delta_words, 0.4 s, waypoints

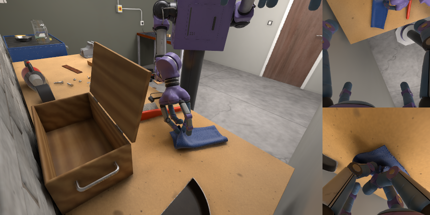R 99 435 515, 21 85 -49, 92 -1 39, 3, tips 0 -10 180, -23 0 138, -1 13 180, -72 0 179. L 289 -22 528, 0 100 0, -92 0 39, 195, tips 0 110 179, 110 0 179, 0 -110 179, -110 0 179. Camera 478, 3 54 84, 100 -5 0

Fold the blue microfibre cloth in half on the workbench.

R right 5 up 24 away 3 close 3t500505498i500500500m501497499r500500500
